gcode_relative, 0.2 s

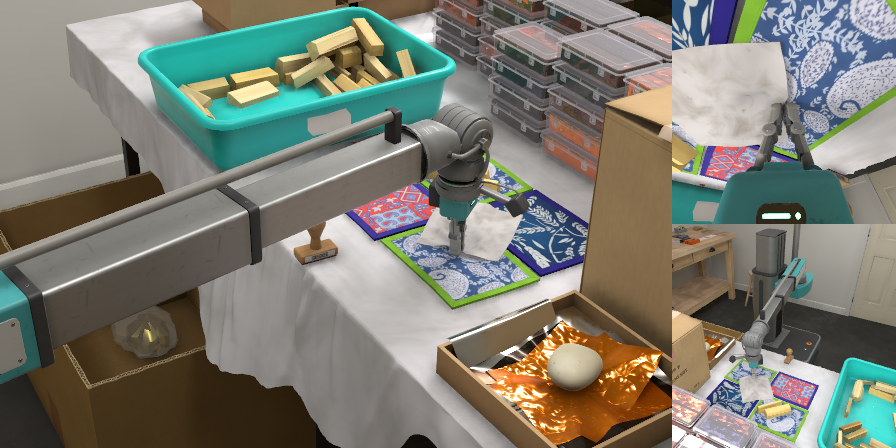R 209 -986 15, 2 -4 -100, -56 83 -5, 3. Camera -865 -162 888, 74 -42 -53, -50 -87 -1

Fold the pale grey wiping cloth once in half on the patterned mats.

G91 G1 X-0.2 Y-0.5 Z7.7 A-0.1 B0.0 C0.0 S0.0
